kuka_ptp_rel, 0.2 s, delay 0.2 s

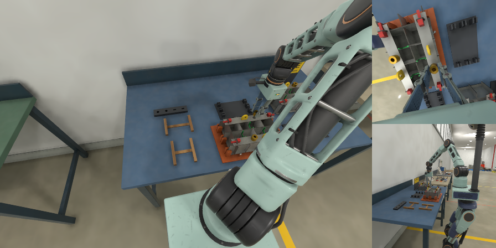R joints 58 36 24 102 -19 47 -114, 414 -315 151, 0 1 -100, 100 -2 0, 24. Torso joints 402. Base. Camera -8 120 729, 58 -12 -81, -20 -98 0

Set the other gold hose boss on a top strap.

PTP_REL {A1 -0.10, A2 0.07, A3 -0.02, A4 -0.08, A5 -0.01, A6 0.02, A7 0.08}
GRIP(0.0)
